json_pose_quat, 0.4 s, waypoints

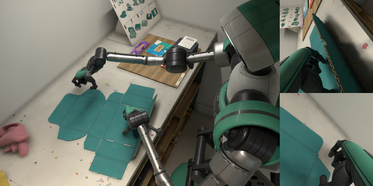R 717 -127 36, -9 0 -100, 100 0 -9, 30, tips 16 16 107, 16 79 107, 6 43 74, -10 40 66, -21 39 59. L 454 11 14, 44 0 -90, 0 100 -1, 48, tips 11 -3 123, 13 -88 124, 6 -44 74, -10 -40 66, -21 -39 60. Base. Camera 230 690 906, 18 -69 -70, -96 -28 2
{"right": {"position": [0.717, -0.127, 0.036], "rotation": [0.031, -0.706, -0.707, 0.031], "gripper": 0.030, "thumb": [0.016, 0.016, 0.107], "index": [0.016, 0.079, 0.107], "middle": [0.006, 0.043, 0.074], "ring": [-0.010, 0.040, 0.066], "little": [-0.021, 0.039, 0.059]}, "left": {"position": [0.454, 0.011, 0.014], "rotation": [0.224, -0.002, 0.975, -0.003], "gripper": 0.048, "thumb": [0.011, -0.003, 0.123], "index": [0.013, -0.088, 0.124], "middle": [0.006, -0.044, 0.074], "ring": [-0.010, -0.040, 0.066], "little": [-0.021, -0.039, 0.060]}, "base": [0.000, 0.000, 0.000]}

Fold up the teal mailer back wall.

{"right": {"position": [0.720, -0.126, 0.006], "rotation": [0.043, -0.706, -0.706, 0.043], "thumb": [0.016, 0.015, 0.107], "middle": [0.006, 0.043, 0.075]}, "left": {"position": [0.456, 0.012, 0.001], "rotation": [0.215, 0.001, 0.977, -0.001], "gripper": 0.046, "thumb": [0.016, -0.006, 0.123], "index": [0.018, -0.090, 0.125], "little": [-0.021, -0.040, 0.060]}}
